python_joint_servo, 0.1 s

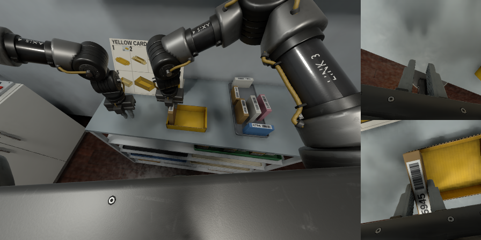R joints 110 -7 -114 99 -66 4 25, 491 17 125, 20 -3 -98, -17 -98 0, 24. L joints 108 32 -120 118 -65 4 -5, 462 232 97, 0 0 -100, 3 -100 0, 22. Torso joints 746. Base. Head -3 58. Camera 119 -3 587, 53 -3 -85, -5 -100 0
right.servo_j([1.911, -0.120, -1.988, 1.729, -1.157, 0.075, 0.432])
right.gripper.move(0.024)
left.servo_j([1.881, 0.553, -2.100, 2.063, -1.128, 0.068, -0.090])
left.gripper.move(0.022)
torso.move(0.746)
base.move(0.000, 0.000, 0.000)
head.move(-0.052, 1.014)

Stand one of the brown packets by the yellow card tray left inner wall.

right.servo_j([1.889, -0.128, -2.000, 1.719, -1.150, 0.054, 0.431])
right.gripper.move(0.019)
left.servo_j([1.881, 0.553, -2.100, 2.064, -1.128, 0.067, -0.089])
